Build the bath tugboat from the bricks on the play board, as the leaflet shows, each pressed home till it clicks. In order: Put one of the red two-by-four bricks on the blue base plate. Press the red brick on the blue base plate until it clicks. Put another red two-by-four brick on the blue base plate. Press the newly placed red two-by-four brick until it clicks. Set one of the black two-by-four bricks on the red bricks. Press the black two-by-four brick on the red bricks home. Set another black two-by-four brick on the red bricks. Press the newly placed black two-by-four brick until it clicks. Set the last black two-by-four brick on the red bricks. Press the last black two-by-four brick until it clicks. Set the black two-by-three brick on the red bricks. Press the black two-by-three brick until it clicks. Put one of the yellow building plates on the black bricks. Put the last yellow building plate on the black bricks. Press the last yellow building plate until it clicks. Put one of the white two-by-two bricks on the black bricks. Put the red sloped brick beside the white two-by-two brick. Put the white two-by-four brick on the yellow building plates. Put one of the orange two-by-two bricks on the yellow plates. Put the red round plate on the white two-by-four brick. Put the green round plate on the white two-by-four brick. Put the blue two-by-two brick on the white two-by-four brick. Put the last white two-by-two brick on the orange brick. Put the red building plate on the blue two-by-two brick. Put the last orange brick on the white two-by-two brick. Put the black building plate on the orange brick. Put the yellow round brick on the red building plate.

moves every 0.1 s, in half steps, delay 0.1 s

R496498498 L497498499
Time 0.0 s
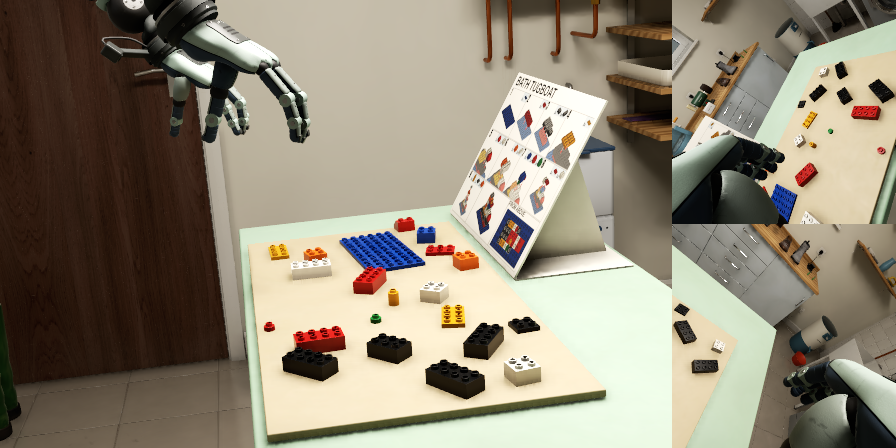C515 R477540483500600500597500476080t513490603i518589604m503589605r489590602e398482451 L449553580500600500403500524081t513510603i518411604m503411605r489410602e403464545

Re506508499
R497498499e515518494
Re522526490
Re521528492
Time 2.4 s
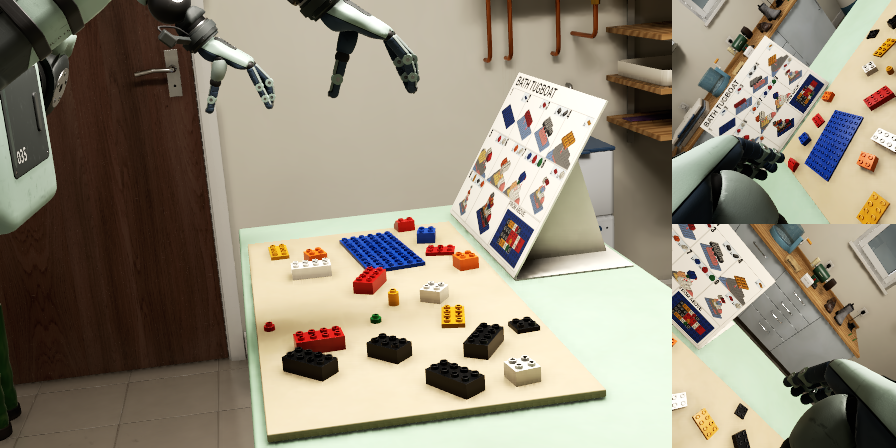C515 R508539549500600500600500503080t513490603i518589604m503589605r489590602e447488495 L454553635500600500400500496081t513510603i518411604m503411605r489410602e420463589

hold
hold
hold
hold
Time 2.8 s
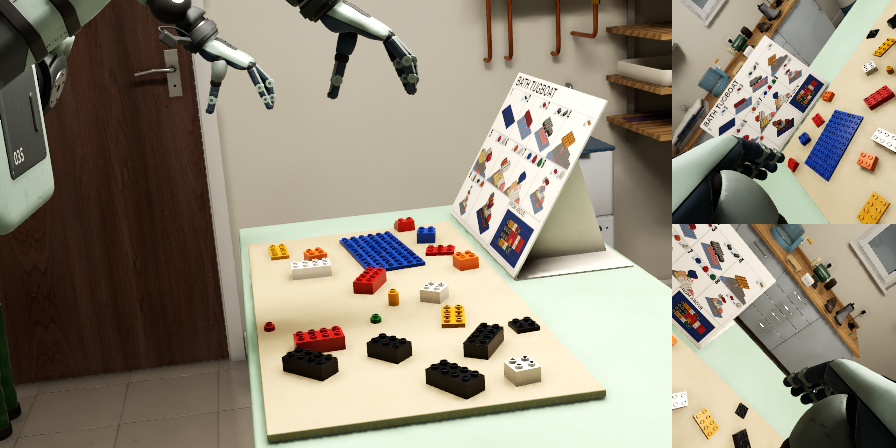C515 R509540551500600499600500503080t513490603i518589604m503589605r489590602e447489497 L455554637500600500400500496081t513510603i518411604m503411605r489410602e420464590

hold
hold
R497500499 L497500499
R498508501e500512504 L498508501e504510502
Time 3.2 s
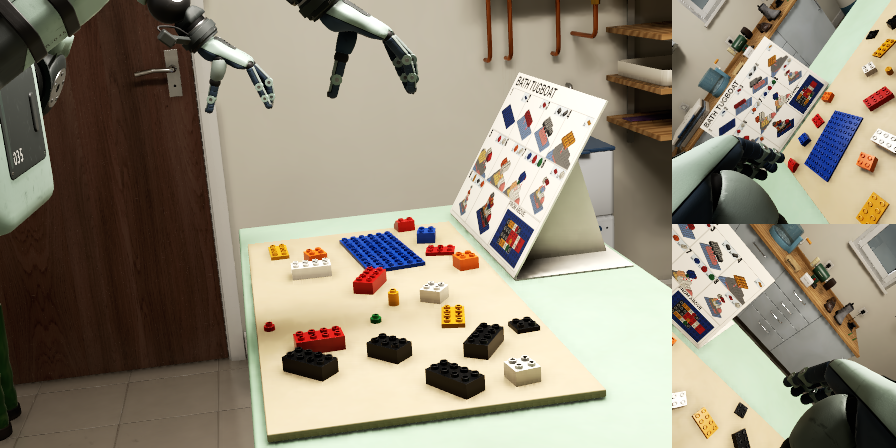C515 R509540550500600500600500503080t513490603i518589604m503589605r489590602e447489496 L454553636500600500400500496081t513510603i518411604m503411605r489410602e420464590

R497520499e499524503 L500520500e503522501
R498532497e499536503 L498532497e502536499
R497542495e501544502 L498542497e504544502
R497552495e504548500 L498550497e507548508
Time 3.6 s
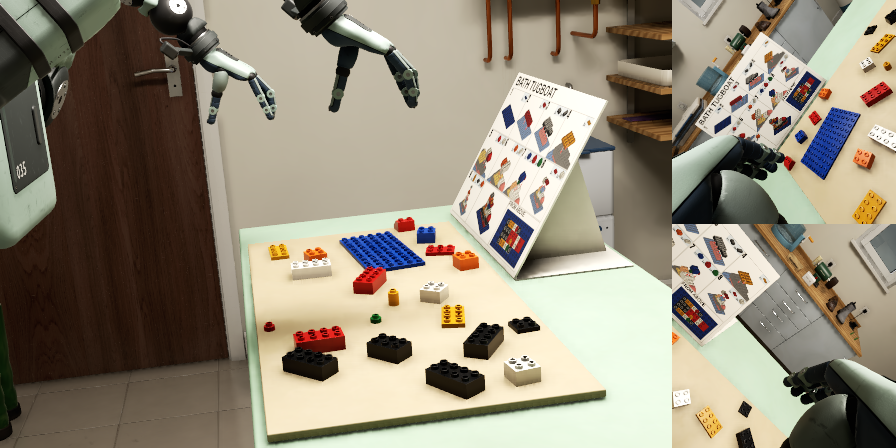C515 R509545551500600500600500503080t513490603i518589604m503589605r489590602e447493496 L455559636500600500400500496081t513510603i518411604m503411605r489410602e420468590

R496548498e503548501 L496548498e506546506
R497544499e502546503 L497544499e503544505
R496538498e500544504 L497538499e501542502
R498538497e499542503 L498536497e502542499
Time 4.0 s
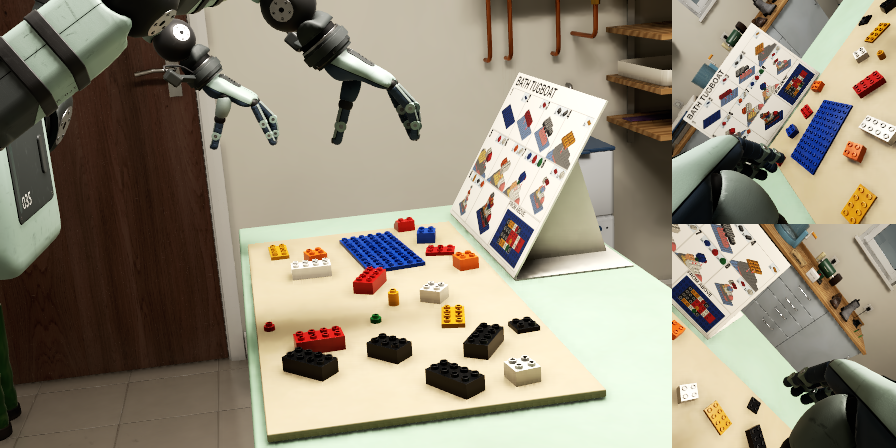C515 R509556551500600500600500503080t513490603i518589604m503589605r489590602e448503496 L455570636500600500400500496081t513510603i518411604m503411605r489410602e421478591

R498542497e499544503 L498540497e503544501
R498542497e500544504 L498540497e503544501
R496540498e500544504 L497540499e502544503
R496538498e499544503 L497538499e501542502
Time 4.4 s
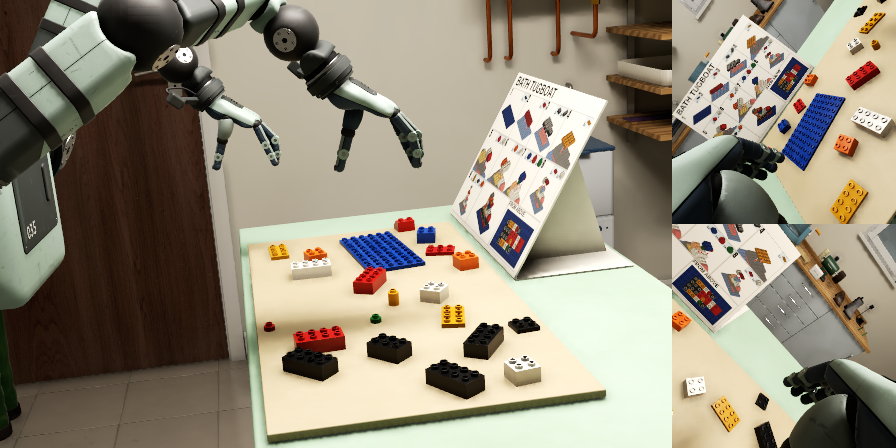C515 R509566550500600500600500503080t513490603i518589604m503589605r489590602e448514496 L455580636500600500400500496081t513510603i518411604m503411605r489410602e421489591

R496538498e499544503 L497538499e501544502
R498536497e500544504 L499536498e502542499
R498532497e499542505 L498532497e501542497
R497522499e495532507 L498520497e497532495
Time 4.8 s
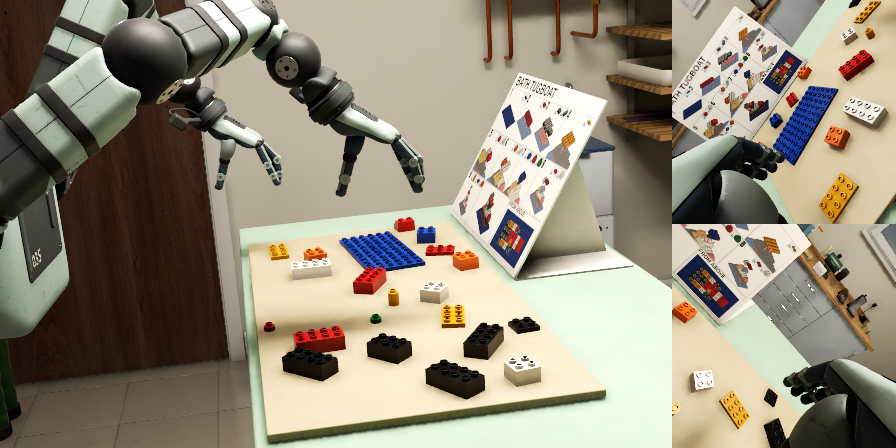C515 R509574550500600500600500503080t513490603i518589604m503589605r489590602e448521496 L455587636500600500400500496081t513510603i518411604m503411605r489410602e421496591

R496508498
hold
hold
hold
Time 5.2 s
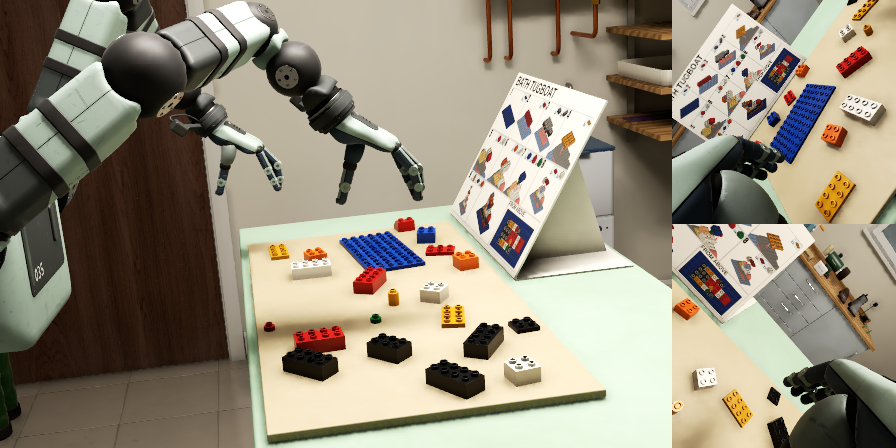C515 R509575550500600500600500503080t513490603i518589604m503589605r489590602e447524496 L454589636500600500400500496081t513510603i518411604m503411605r489410602e420499590

L499502498
R499500498
Li499500500m500507500r500502500
Li497500500m500525495r500521501
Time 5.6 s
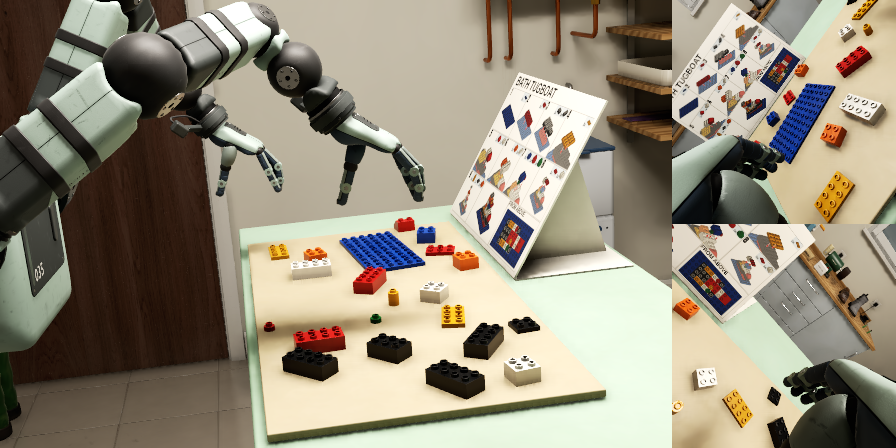C515 R509576551500600500600500503080t513490603i518589604m503589605r489590602e447525496 L455589636500600500400500496081t513510603i518411604m503412605r489410602e420499590

Li496500500m501545478r501546487
Li496500500m502544461r502550465
Lm501526464r502534455
Lm500508482
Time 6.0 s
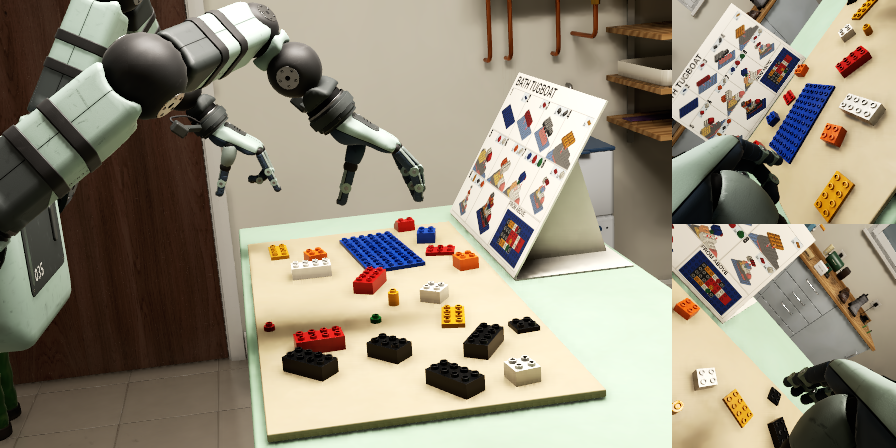C515 R509576550500600500600500503080t513490603i518589604m503589605r489590602e447525496 L455589636500600500400500496061t513510603i513412604m505462570r491465571e420499590

Lm501502492
Lr500500495
R497496495 L500494496t500498501i500502501
R495482487 L503484485500504500500t500495501i500506501m500500499
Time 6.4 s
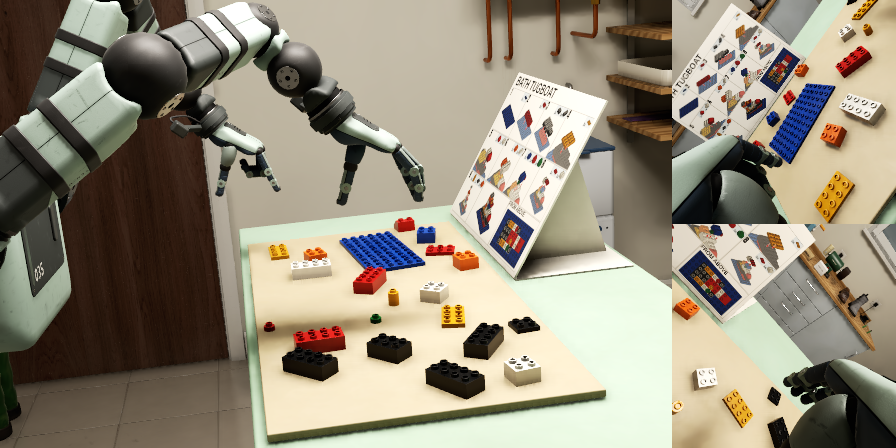C515 R509575550500600500600500503080t513490603i518589604m503589605r489590602e447525496 L455589636500600500400500496059t513510603i513413604m506464563r492466556e420499590

R493470472500498500500e489472476 L507476468500508500500t500492501i500509501
R489472442e486456444 L513482442500520500500t500489501i500510500
R485478414500496500500e484448412 L519494422500530500500t500490501i500510500
R482486397500494500500e479450396 L526504409500536500500i500510500
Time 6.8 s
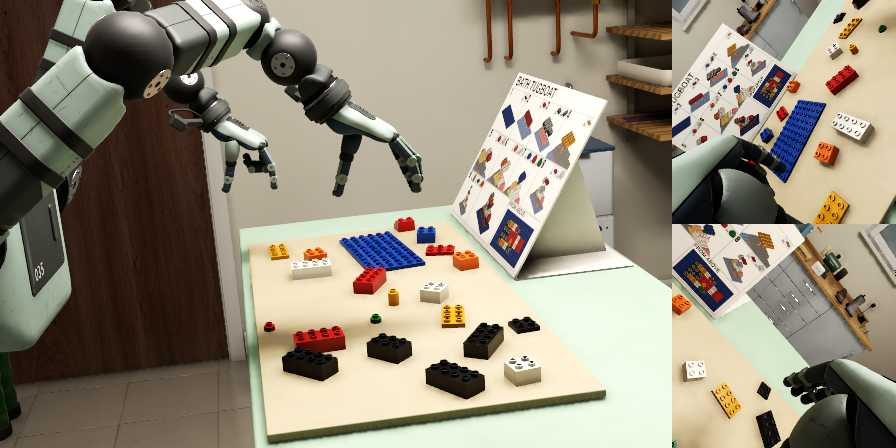C515 R507571542500600500600500505080t513490603i518589604m503589605r489590602e445519490 L457586627499600500400499507044t513501606i513424605m505464563r492466556e419498585

R481490391500494500500 L526512404500538500500t500495499i500505500
R479494392501494502500 L524514405500536500500t500493499i500504500
R480496394501494502500 L525512407499536498500t500500499i500503500
R479496392500494500500 L526512404499538498500t500489499i501516498m500500498r500500498
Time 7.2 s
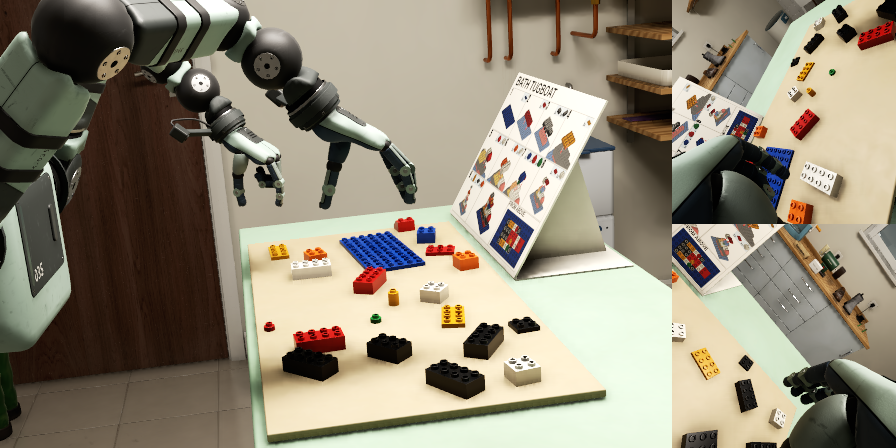C515 R504569519500600500600500509080t513490603i518589604m503589605r489590602e442511466 L463589607499600500406499534033t513493605i513431605m505464563r492466556e422499576

R478494390 L526512404500538500500t500501500i500501500m500499500r500499500e521516456
R479494392500496500500 L527514406500538500500t500497500r500500501e512512465
R482494393498494501500 L528516405499538498500m500500501r500500501e507508475
R481492395498494501500 L528514408499538498500e503504485
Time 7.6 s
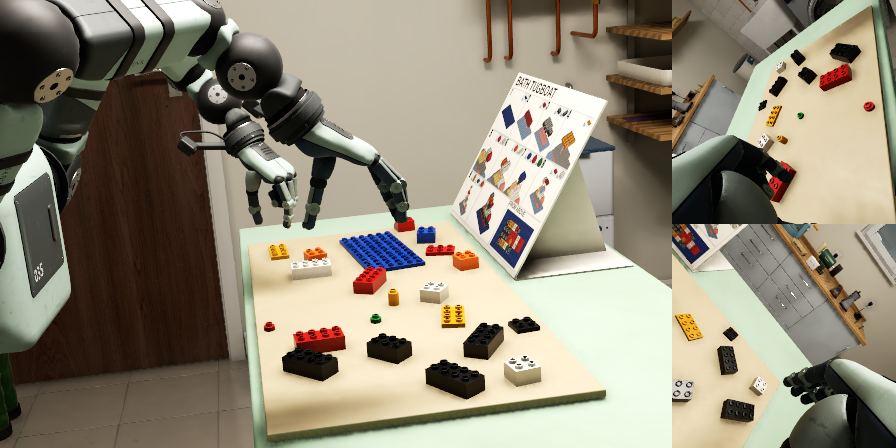C515 R500568496500600500599500513080t513490603i518589604m503589605r489590602e435512443 L470592587499600500419499559029t513490605i513434605m505463562r492466556e424501567

R478492395500494500500 L528514408500538500500e503504489
R478494395500494500500 L529516407500538500500e506504494
R479494392500494500500 L528516405499538498500e511506503
R482494393498494501500 L528514408499536498500e515508505
